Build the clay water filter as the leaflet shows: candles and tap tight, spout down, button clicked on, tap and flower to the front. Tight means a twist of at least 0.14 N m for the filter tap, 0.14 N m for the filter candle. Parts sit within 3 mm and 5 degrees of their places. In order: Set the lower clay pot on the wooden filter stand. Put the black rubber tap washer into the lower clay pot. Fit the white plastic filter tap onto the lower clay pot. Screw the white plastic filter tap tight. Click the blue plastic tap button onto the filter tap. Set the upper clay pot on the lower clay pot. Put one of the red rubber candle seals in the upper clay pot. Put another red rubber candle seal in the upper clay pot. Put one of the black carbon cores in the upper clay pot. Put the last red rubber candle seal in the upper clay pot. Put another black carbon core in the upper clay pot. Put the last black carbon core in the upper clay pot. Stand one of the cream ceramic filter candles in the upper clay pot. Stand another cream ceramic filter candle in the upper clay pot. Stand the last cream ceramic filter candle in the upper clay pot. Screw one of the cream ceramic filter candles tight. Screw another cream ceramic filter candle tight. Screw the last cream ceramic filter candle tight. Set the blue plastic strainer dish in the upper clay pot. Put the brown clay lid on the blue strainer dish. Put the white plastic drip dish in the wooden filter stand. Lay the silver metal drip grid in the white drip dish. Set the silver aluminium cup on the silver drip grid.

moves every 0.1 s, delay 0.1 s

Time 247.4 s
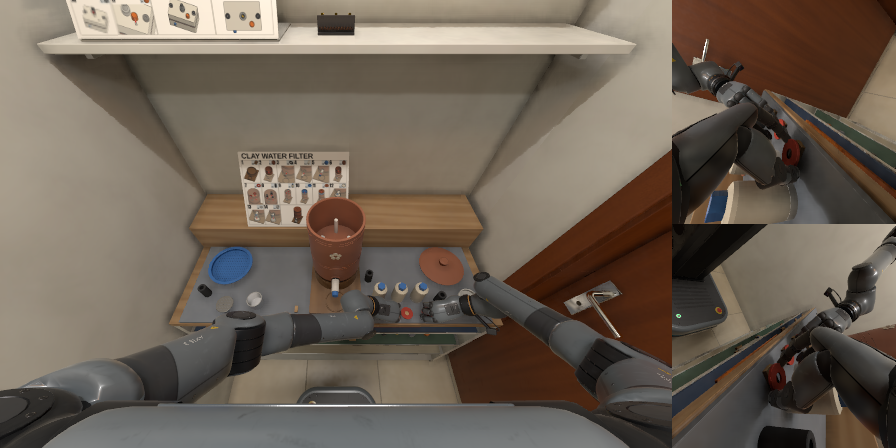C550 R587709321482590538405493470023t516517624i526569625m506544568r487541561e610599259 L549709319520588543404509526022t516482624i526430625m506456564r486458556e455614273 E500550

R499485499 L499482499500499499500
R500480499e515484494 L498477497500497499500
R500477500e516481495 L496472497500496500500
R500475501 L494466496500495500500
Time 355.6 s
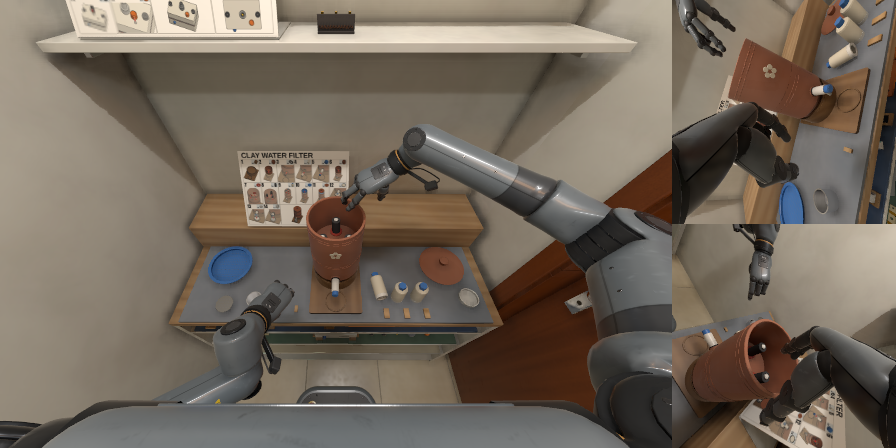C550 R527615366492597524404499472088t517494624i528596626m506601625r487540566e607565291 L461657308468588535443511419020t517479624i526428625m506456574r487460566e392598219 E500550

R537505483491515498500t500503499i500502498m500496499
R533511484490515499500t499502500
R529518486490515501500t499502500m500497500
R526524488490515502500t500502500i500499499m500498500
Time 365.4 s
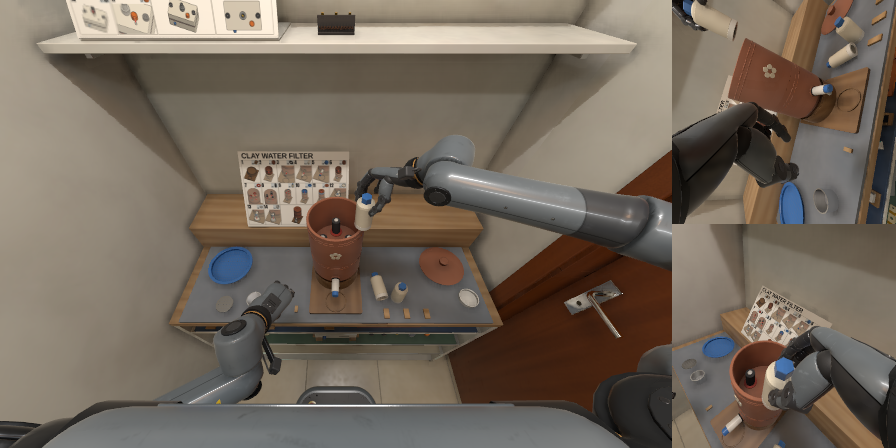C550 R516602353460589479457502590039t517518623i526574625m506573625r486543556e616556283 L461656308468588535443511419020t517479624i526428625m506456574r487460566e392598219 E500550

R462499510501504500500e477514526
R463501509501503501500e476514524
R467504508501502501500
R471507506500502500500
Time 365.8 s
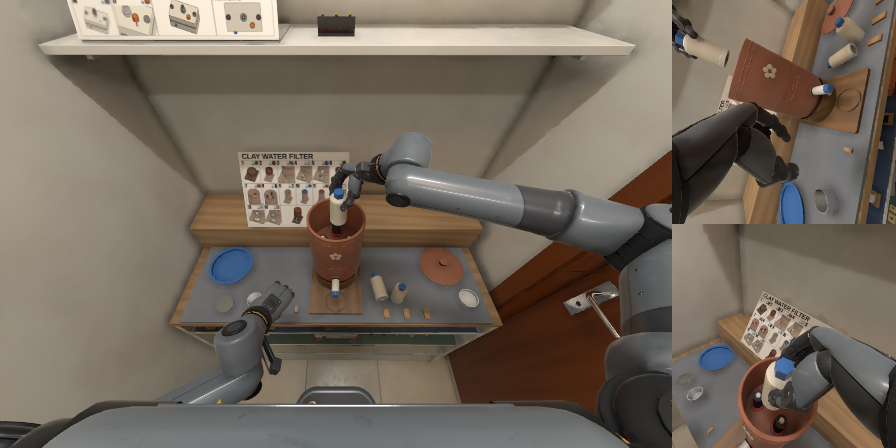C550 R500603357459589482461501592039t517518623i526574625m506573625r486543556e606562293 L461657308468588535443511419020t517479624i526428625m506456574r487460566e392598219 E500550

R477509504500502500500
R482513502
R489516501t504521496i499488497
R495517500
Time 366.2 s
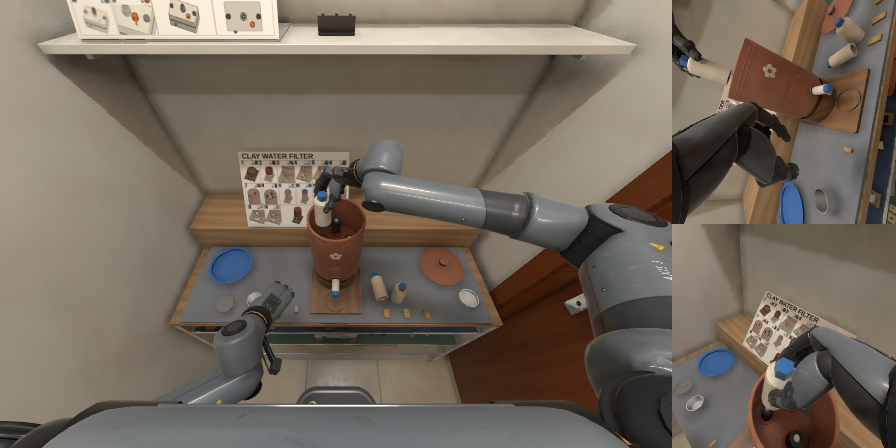C550 R492609359459589482463501593039t517518623i526574625m506573625r486543556e599567298 L461657308468588535443511419020t517479624i526428625m506456574r487460566e392598219 E500550

R497516499
R499516500500501500500
R500515500
R500514499
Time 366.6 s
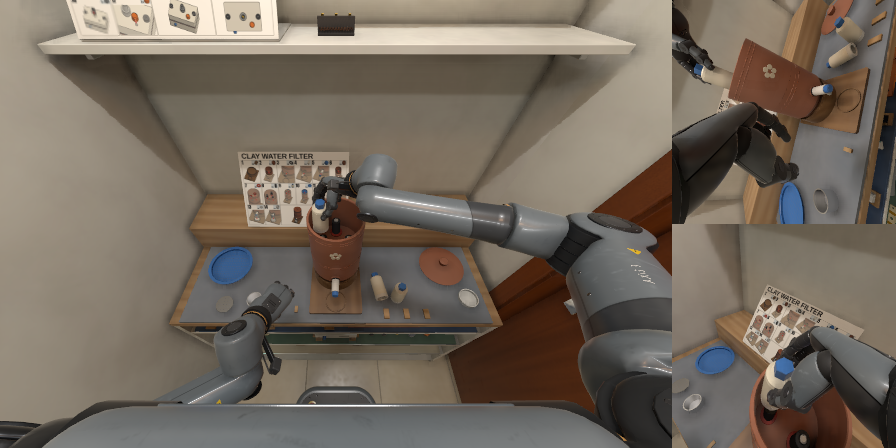C550 R491616359459589482463501593039t518517624i526574625m506572625r486543556e597571297 L461657308468588535443511419020t517479624i526428625m506456574r487460566e392598219 E500550

R500512499t501522496m500491497
R500510500
R500506500
R500503500
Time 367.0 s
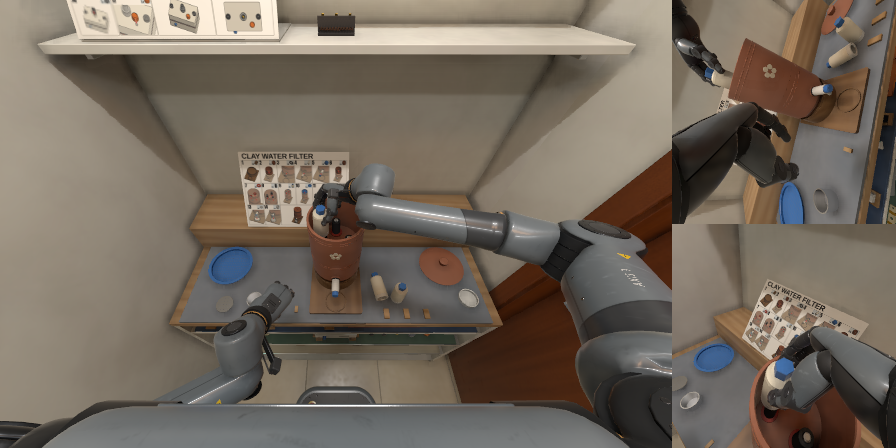C550 R491621359459590483463501593039t517517624i526573625m506572625r486543556e597574296 L461657308468588535443511419020t517479624i526428625m506456574r487460566e392598219 E500550

hold
hold
hold
R501501499501500499500
R501502499
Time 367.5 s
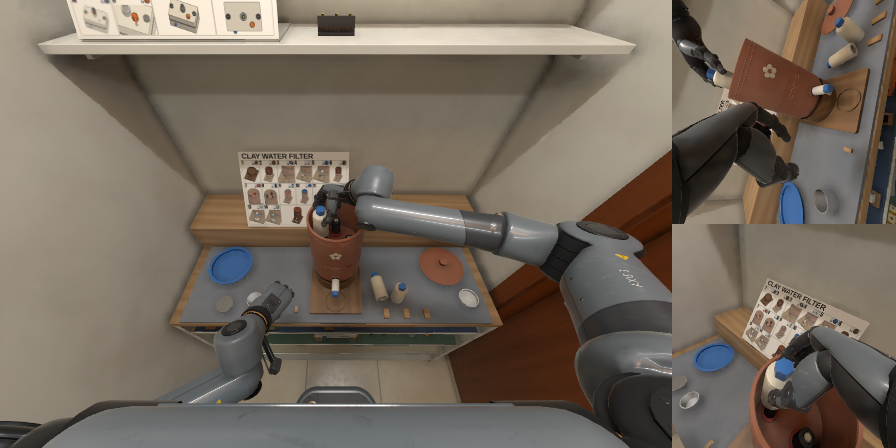C550 R491621359459590483463501593039t517517624i526573625m506572625r486543556e597574296 L461657308468588535443511419020t517479624i526428625m506456574r487460566e392598219 E500550

R500504498501500498500
R499506498501500498500
R500508499e499500501
R500508500
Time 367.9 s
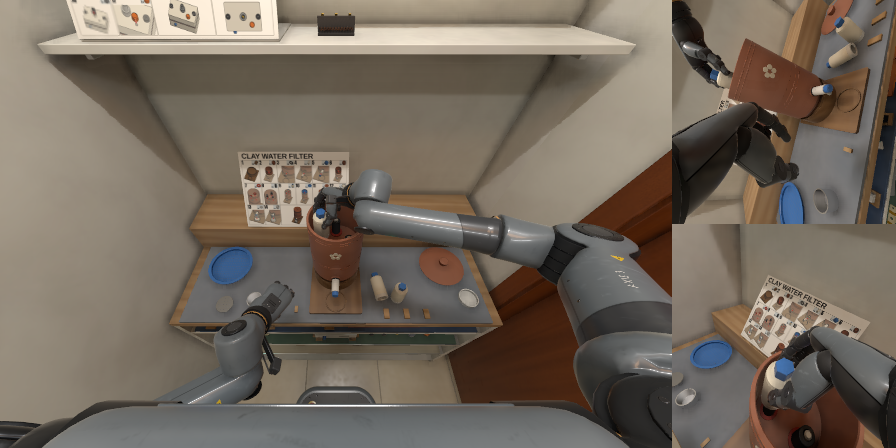C550 R491624358461591484463501593039t517517624i526573625m506572625r486543556e596575296 L461657308468588535443511419020t517479624i526428625m506456574r487460566e392598219 E500550

R501507500
R500506500
R500503500
R500501499
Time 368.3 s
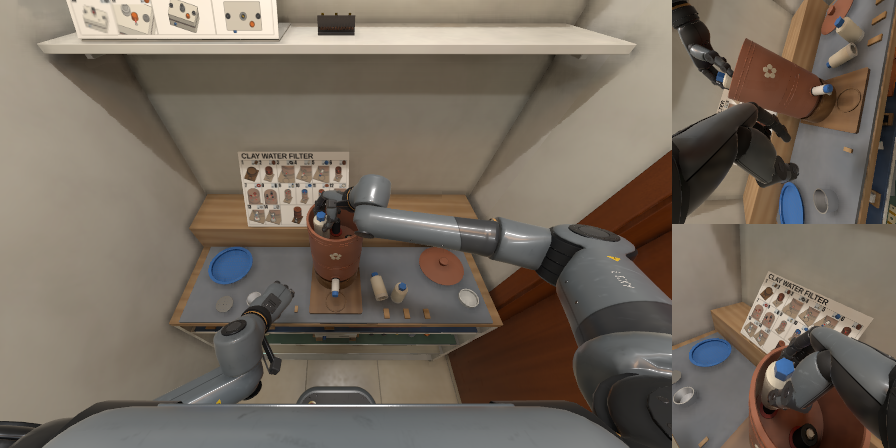C550 R491627358461591484463501593039t517517624i526573625m506572625r486543556e596576296 L461656308468588535443511419020t517479624i526428625m506456574r487460566e392598219 E500550

hold
hold
R500499500
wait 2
R500500500
R500501500500500499500
R500502500
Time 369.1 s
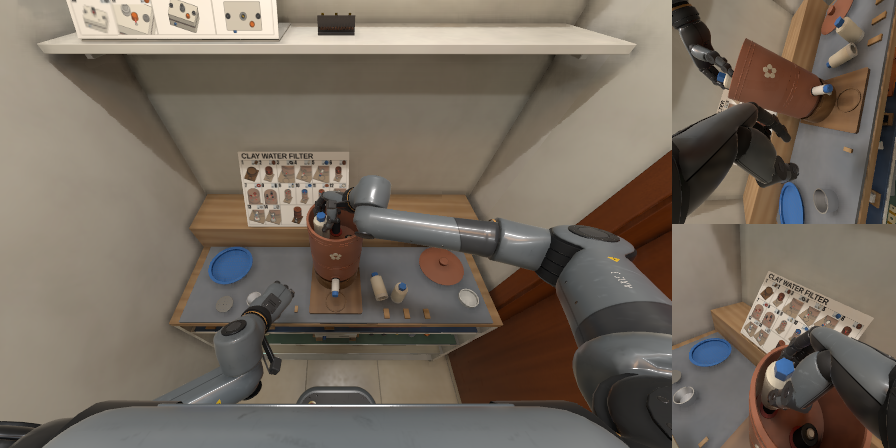C550 R491627358461591484463501593039t517517624i526573625m506572625r486543556e596576296 L461657308468588535443511419020t517479624i526428625m506456574r487460566e392598219 E500550

R500502500
R500503500
R500503500
R501503500
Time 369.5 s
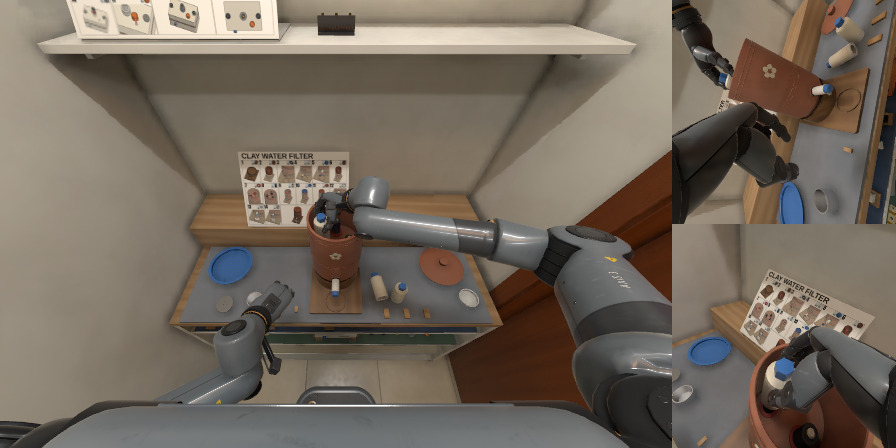C550 R491629358462591484463501593039t517517624i526573625m506572625r486543556e595577296 L461657308468588535443511419020t517479624i526428625m506456574r487460566e392598219 E500550

R501504499
R500504499
R500504500
R500504500
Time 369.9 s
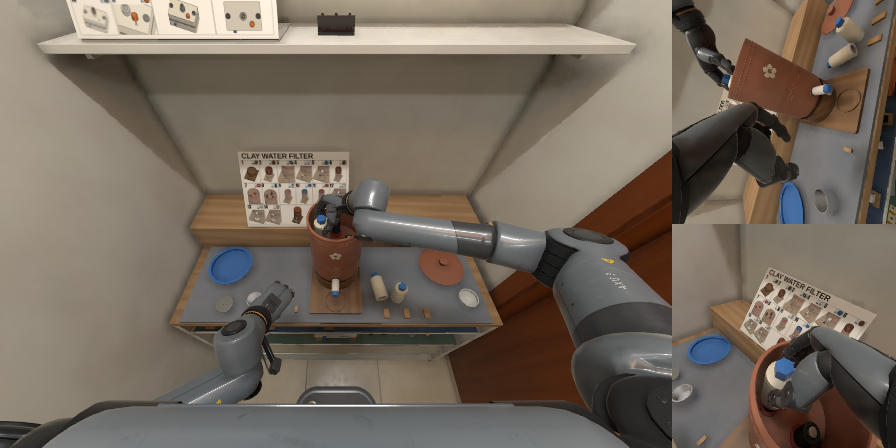C550 R491630358462591484463501593039t517517624i526573625m506572625r486543556e595578296 L461656308468588535443511419020t517479624i526428625m506456574r487460566e392598219 E500550

R500504500
hold
hold
hold
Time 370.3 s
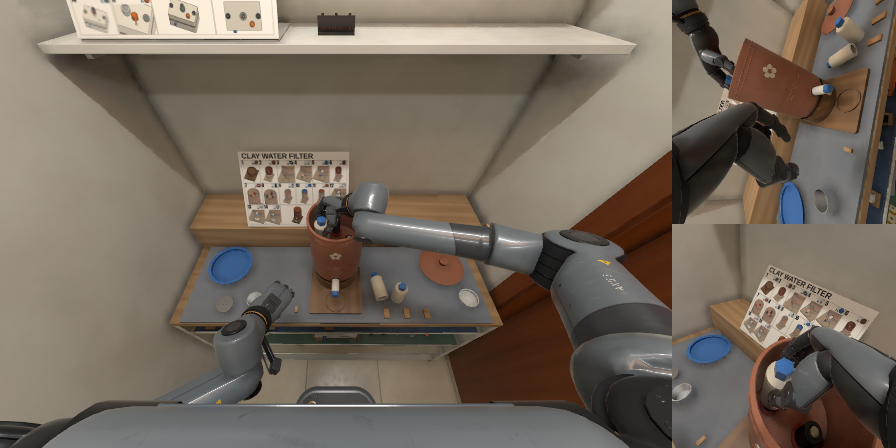C550 R491632358462591484463501593039t517517624i526573625m506572625r486543556e595579296 L461657308468588535443511419020t517479624i526428625m506456574r487460566e392598219 E500550

R500500500
R500502500
R500505499
R500506499
R500507500
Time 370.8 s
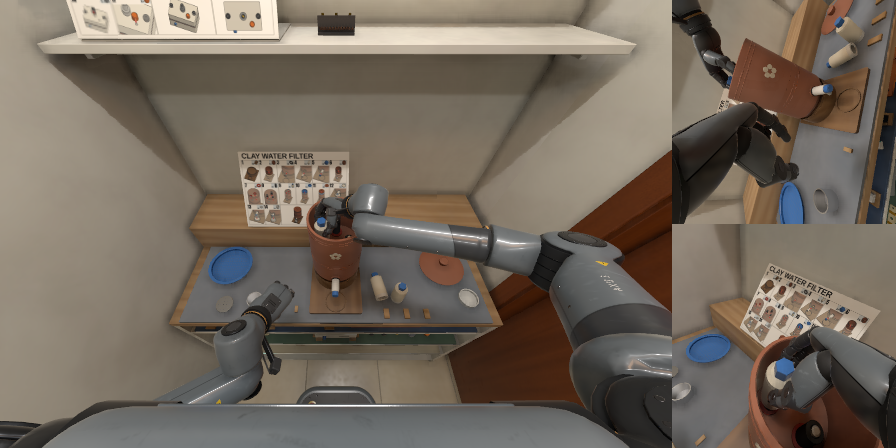C550 R491634358462591484463501593039t517517624i526573625m506572625r486543556e594580295 L461657308468588535443511419020t517479624i526428625m506456574r487460566e392598219 E500550

R500507500
R500507499
R500507499
R500507500
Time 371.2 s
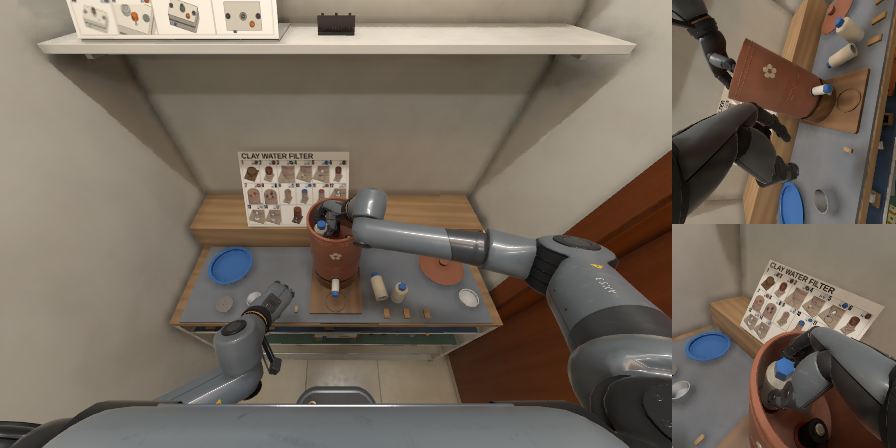C550 R491637358462591484463501593039t517517624i526573625m506572625r486543556e594582295 L461657308468588535443511419020t517479624i526428625m506456574r487460566e392598219 E500550

R501506500
R500505500
R500505499
R500504499
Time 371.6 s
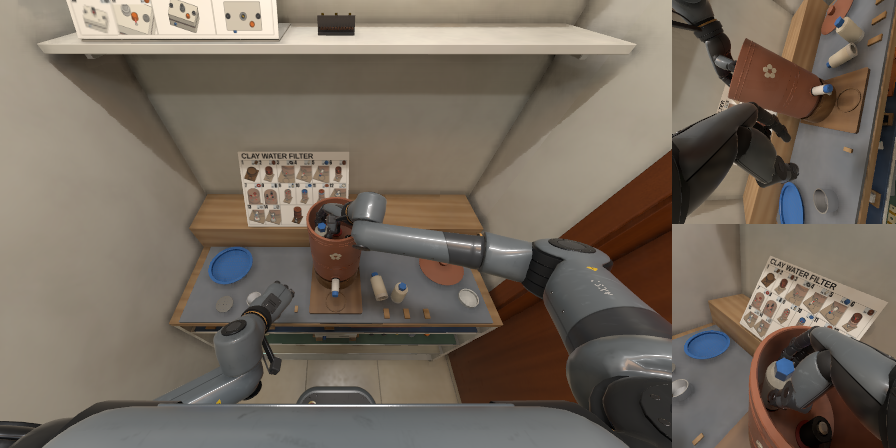C550 R491640358462591484463501593039t517517624i526573625m506572625r486543556e593583294 L461657308468588535443511419020t517479624i526428625m506456574r487460566e392598219 E500550

R500503500
R500502500
hold
R500500500
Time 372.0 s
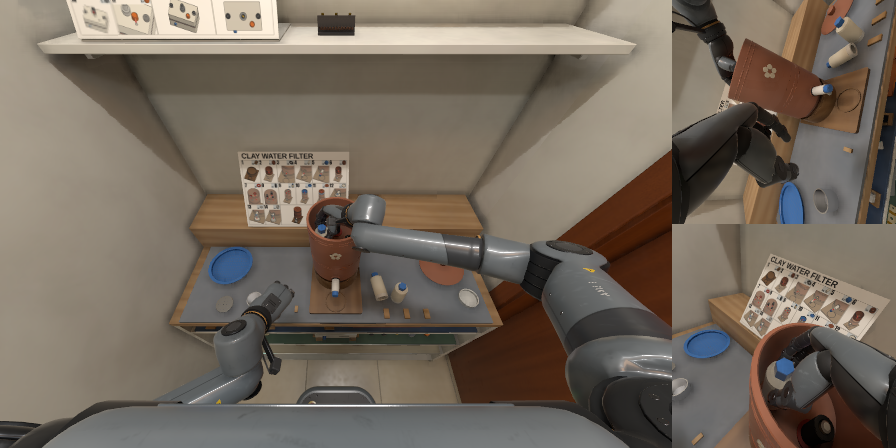C550 R491641358462591484463501593039t517517624i526573625m506572625r486543556e593584294 L461656308468588535443511419020t517479624i526428625m506456574r487460566e392598219 E500550

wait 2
R500500500
hold
R500501500
R500501500
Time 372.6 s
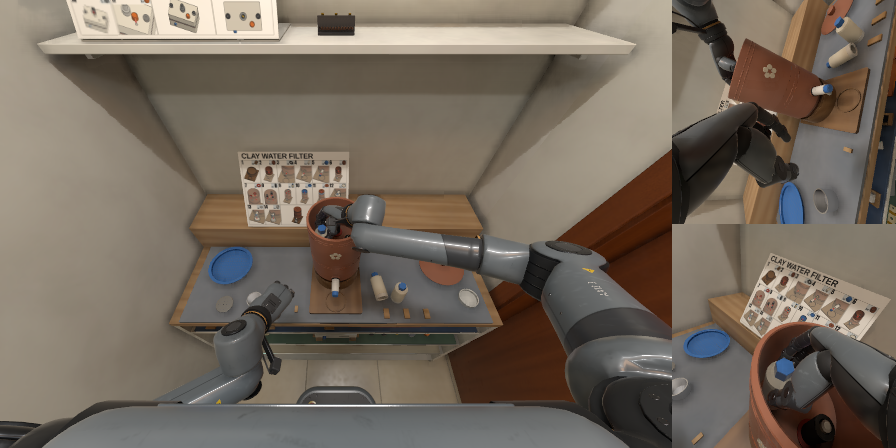C550 R491642358462591484463501593039t517517624i526573625m506572624r486543556e593584294 L461656308468588535443511419020t517479624i526428625m506456574r487460566e392598219 E500550

hold
R500502500
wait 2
R500501500
R500500500t501517497i500492499m500493498
Rt500506499i500497499m500497499
Rt500499500i500501500m500501500
Rt500499500i500501500m500501500
Rt500498500i500502500m500502500
Rt500498500i500502500m500502500
Rt500495500i501505500m500507500r500499502
Rt500496500m500507500r500499505
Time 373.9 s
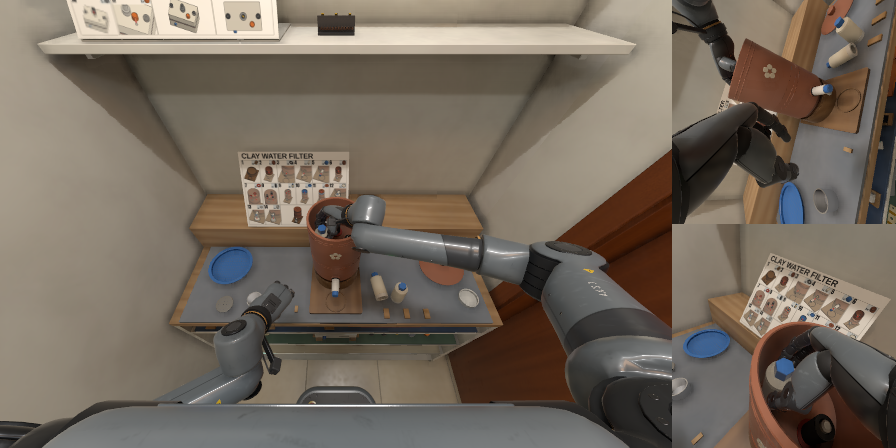C550 R491642358462591484463501593045t517514624i526576625m506575625r486543556e593584294 L461656308468588535443511419020t517479624i526428625m506456574r487460566e392598219 E500550

Rt500499500i500504500m500505500r500499505
Rr500499505
Rr500499505
Rr500499505
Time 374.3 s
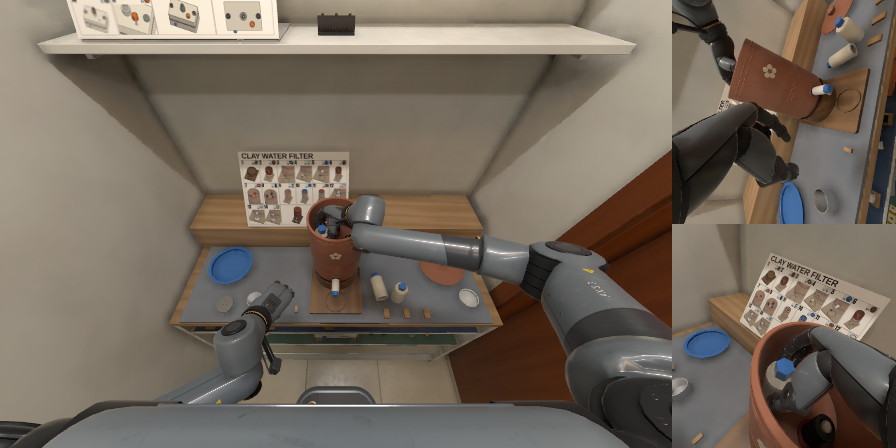C550 R491642358462591484463501593053t517512624i527581625m506581625r487541563e593584294 L461656308468588535443511419020t517479624i526428625m506456574r487460566e392598219 E500550

hold
hold
R500498500
R500496500
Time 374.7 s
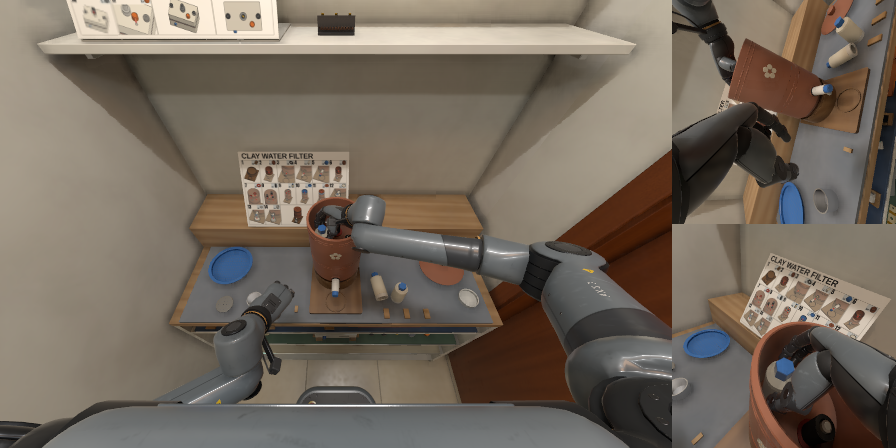C550 R491642358462591484463501593052t517512624i527581625m506581625r487540567e593584294 L461656308468588535443511419020t517479624i526428625m506456574r487460566e392598219 E500550

R500493500
R500490500
R500487500
R500484500e504489504
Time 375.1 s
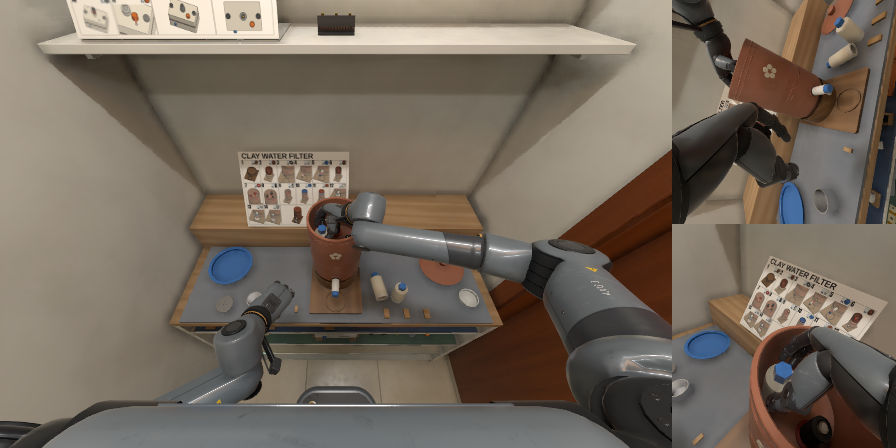C550 R491638358462591484464501593052t517512624i527581625m506581625r487540567e594582295 L461656308468588535443511419020t517479624i526428625m506456574r487460566e392598219 E500550

R501481500
R503478500t500499500i500501500m500501500
R505476501
R508475500t500498500i500502500m500502500
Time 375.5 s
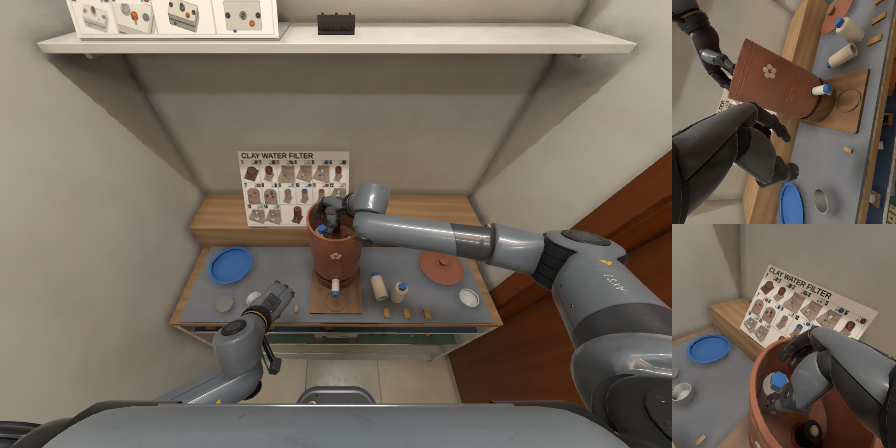C550 R492629358462591484464501593053t517512624i527581625m506581625r487540567e596576296 L461656308468588535443511419020t517479624i526428625m506456574r487460566e392598219 E500550

R515477497500500498500i500502500m500502500
R522480494501500496500t500498500i500502500m500502500
R531486489502500493500
R538491485503500491500t500498500i500502500m500502500e526479483
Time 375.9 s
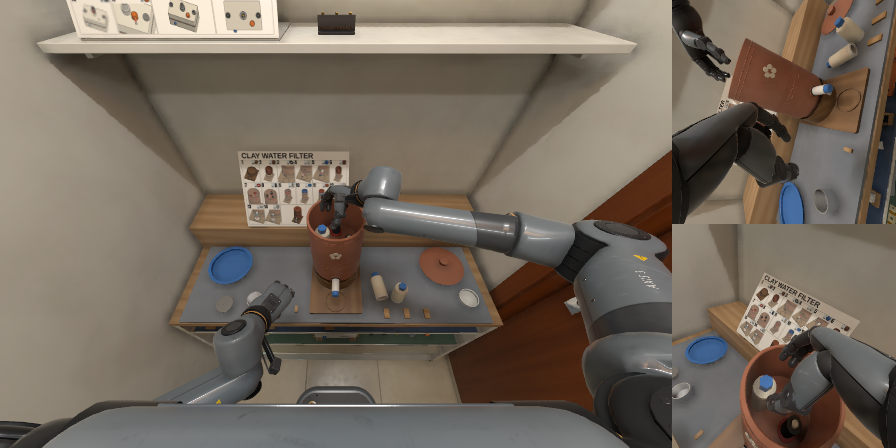C550 R500620357466593486464501593057t517510624i527583625m506584625r487540567e604569293 L461656308468588535443511419020t517479624i526428625m506456574r487460566e392598219 E500550

R544496482504499490500
R548500480504499489500
R550503479504500488500i500501500m500501500
R549505480504500488500t500499500m500501500
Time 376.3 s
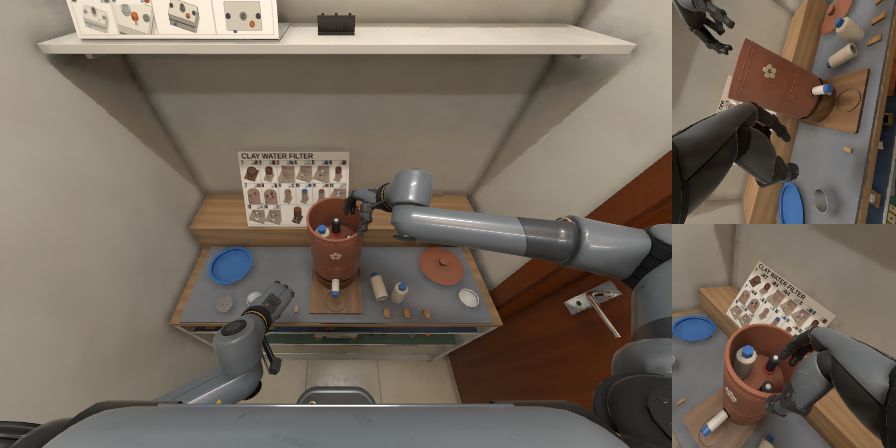C550 R520619349481598492464500593060t517509624i527585625m506585625r487540567e617561281 L461656308468588535443511419020t517479624i526428625m506456574r487460566e392598219 E500550

R545510481504500488500
R540517483503500488500
R535526486503500488500e509496482
R530534489504500488500e505504488
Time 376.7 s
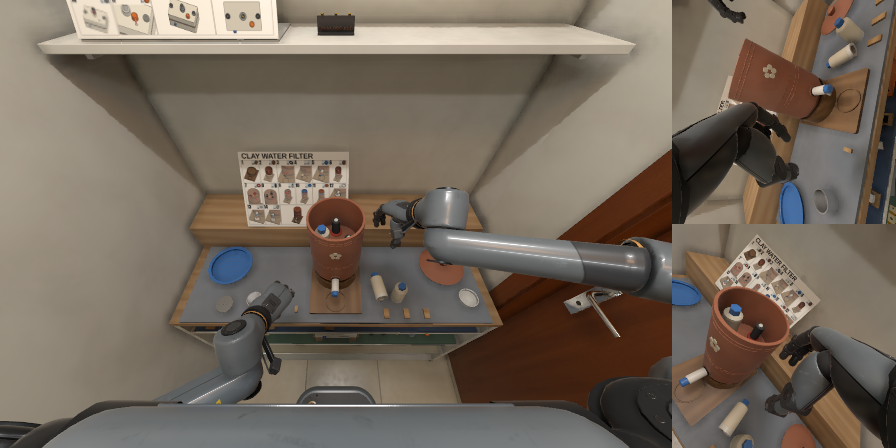C550 R540624342499600499464501593061t517508624i527585625m506586625r487540567e624556270 L461656308468588535443511419020t517479624i526428625m506456574r487460566e392598219 E500550

R526543492504500488500
R523548493504500488500
R521551493504500489500
R520551493504500489500
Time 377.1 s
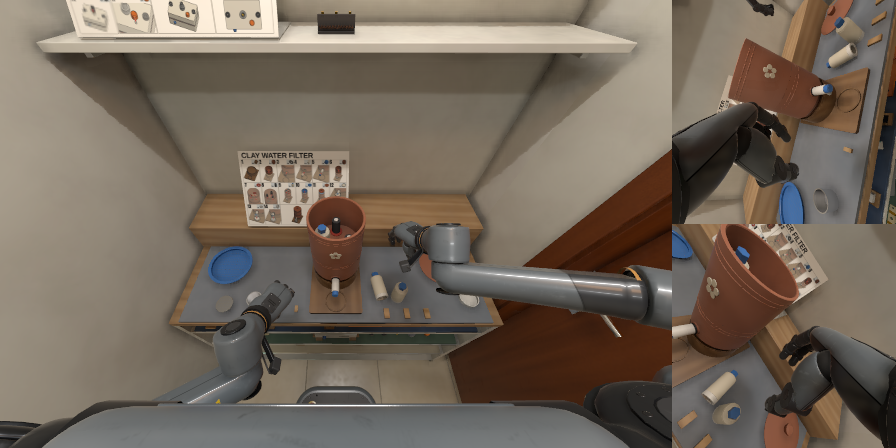C550 R552643338517598505464501593061t517508624i527585625m506586625r487540567e624565267 L461656308468588535443511419020t517479624i526428625m506456574r487460566e392598219 E500550

R517548494503500490500
R514545495503500492500e492524499
R510542496503500493500e491523500
R505540497502500495500e489525501
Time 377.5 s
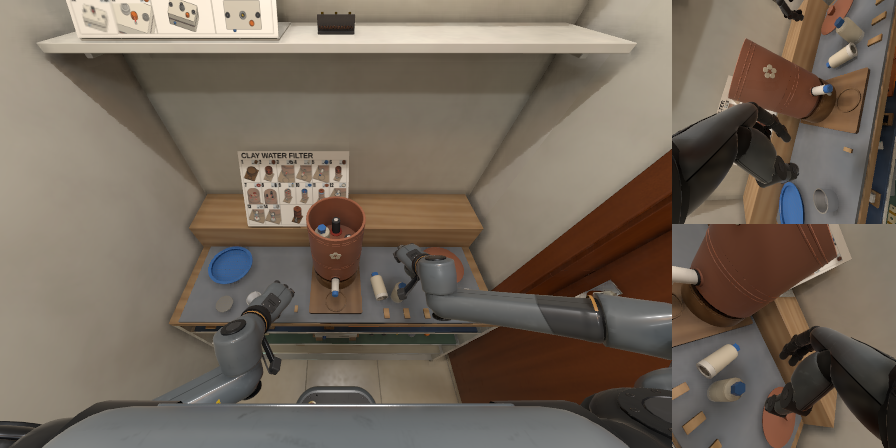C550 R560665336530595510464502593061t517508624i527585625m506586625r487540567e620577266 L461656308468588535443511419020t517479624i526428625m506456574r487460566e392598219 E500550

R501536499501500497500e489524502
R499532500501500498500e488521502
R498528500501499498500
R498525499
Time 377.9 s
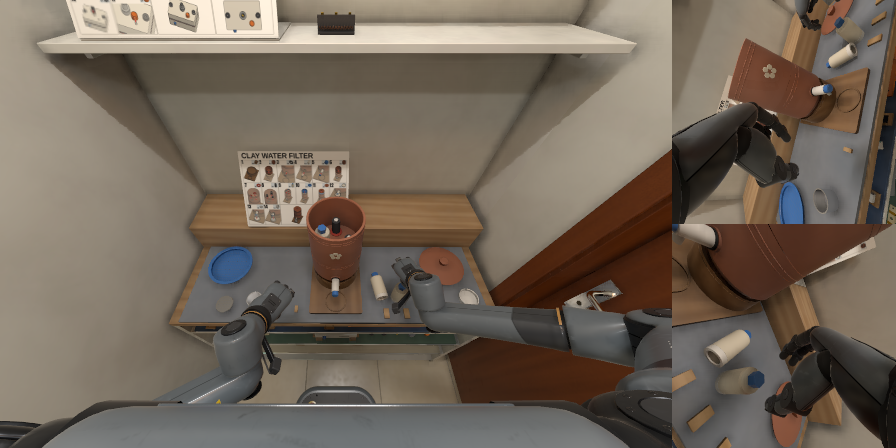C550 R560680336535593512464502593061t517508624i527585625m506586625r487540567e615587267 L461656308468588535443511419020t517479624i526428625m506456574r487460566e392598219 E500550

R499522499500500499500
R500520500
R500518500
R500516500
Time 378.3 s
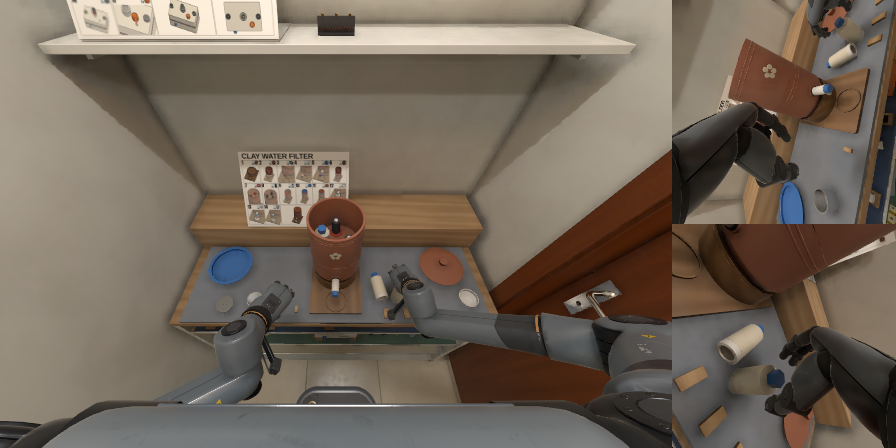C550 R560690336536592512464502593061t517508624i527585625m506586625r487540567e611593267 L461657308468588535443511419020t517479624i526428625m506456574r487460566e392598219 E500550

R499513500
R500510500
R500508499
R500505499
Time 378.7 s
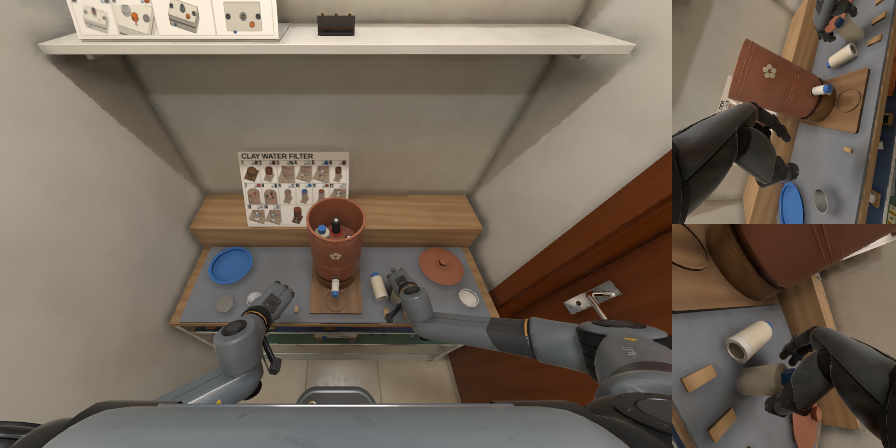C550 R560696336536592512464502593061t517508624i527585625m506586625r487540567e609596266 L461657308468588535443511419020t517479624i526428625m506456574r487460566e392598219 E500550

R500502500
hold
R500500500
hold
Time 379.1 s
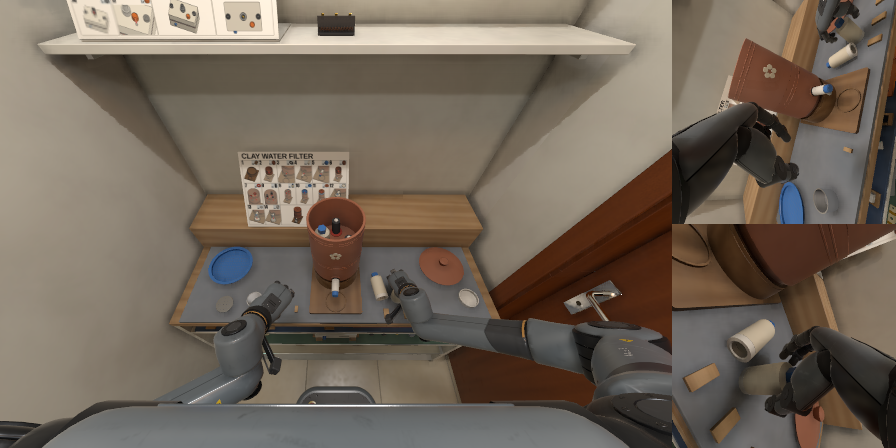C550 R560697336536592512464502593061t517508624i527585625m506586625r487540567e608596266 L461657308468588535443511419020t517479624i526428625m506456574r487460566e392598219 E500550

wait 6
Rt500502500i500497500m500497500
Rt500504500i500495500m500495500
Rm500495500
Rt500504500i500495500m500495500
Rt500504500i500495500m500495500
Ri500495500m500495500
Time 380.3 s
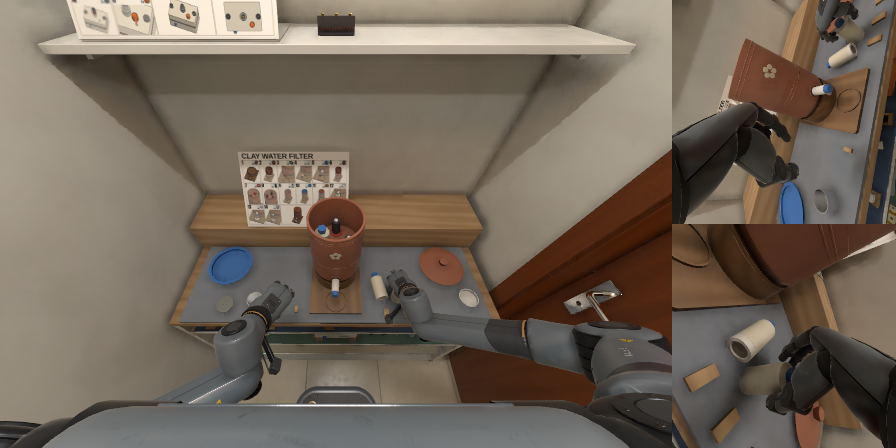C550 R560697336536592512464502593051t517512624i527580625m506580625r487540567e608596266 L461657308468588535443511419020t517479624i526428625m506456574r487460566e392598219 E500550

Rt500504500i500495500m500495500
Rt500504500i500495500m500495500
Rt500504500i500495500m500495500
Rt500501500i500499500m500499500
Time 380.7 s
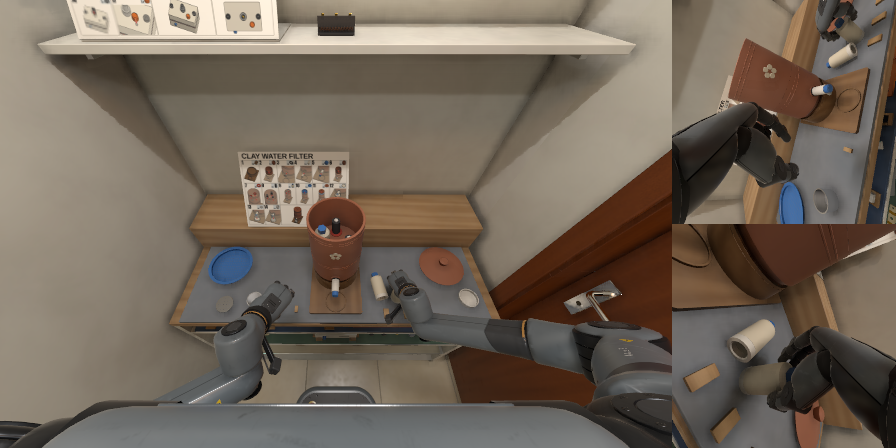C550 R560697336536592512464502593042t517515624i526573625m506574625r487540567e609596266 L461657308468588535443511419020t517479624i526428625m506456574r487460566e392598219 E500550

Rt500509499i500497500m500497499r500500499
Rt501517497i500493499m500493498r500500497
Rt501522496i499490498m500490497
Rr500500497
Rt502522495i499487497m500487496r500500497
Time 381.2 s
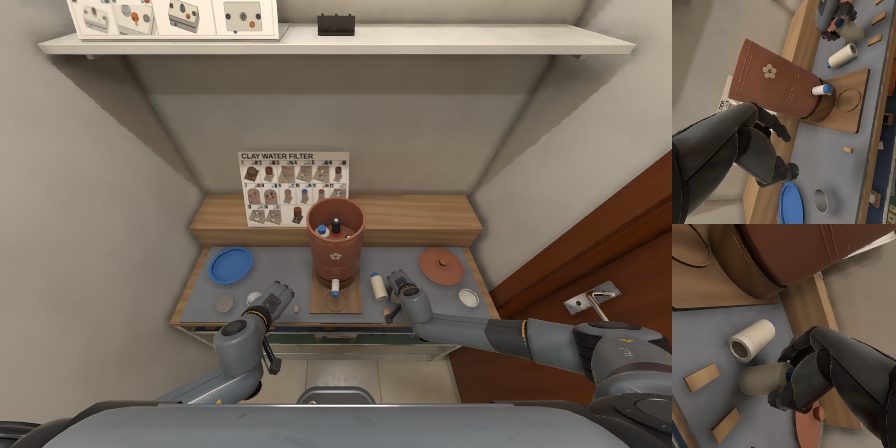C550 R560697336536592512464502593040t517517624i526573625m506574625r487540564e608596266 L461657308468588535443511419020t517479624i526428625m506456574r487460566e392598219 E500550

Rr500500497
Rr500500497
Ri499488498m500489497r500500497
hold
Rr500501498
